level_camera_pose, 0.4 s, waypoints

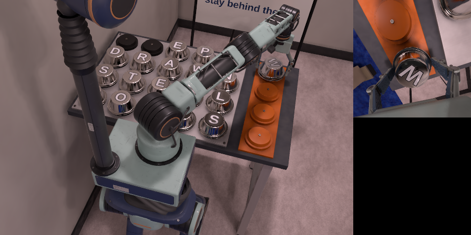R 447 1095 1190, 1 100 1, -92 0 38, 115. Base. Camera 1127, 2 77 64, 100 -3 0
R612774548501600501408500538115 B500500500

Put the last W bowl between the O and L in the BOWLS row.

R612761547501600501408500538108
